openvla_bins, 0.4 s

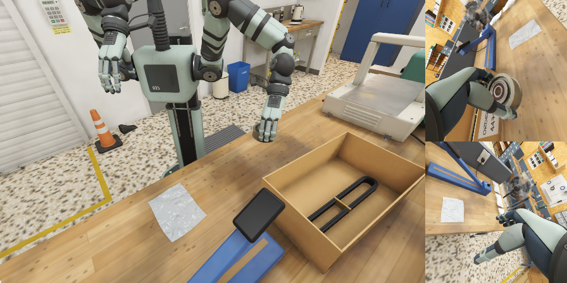R -234 -161 522, 5 78 62, -14 62 -77, 81, tips 13 -10 103, 18 89 104, 3 90 105, -11 90 102. L 169 -30 620, 5 78 62, 37 -59 72, 70, tips 13 5 104, 18 -78 105, 3 -76 105, -11 -70 102. Camera 522, -5 -78 -62

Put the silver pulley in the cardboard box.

128 128 128 128 128 128 255 128 128 128 128 128 128 128 128 128 128 128 128 162 149 80 125 84 93 174 128 128 128 128 128 128 128 128 128 128 128 128
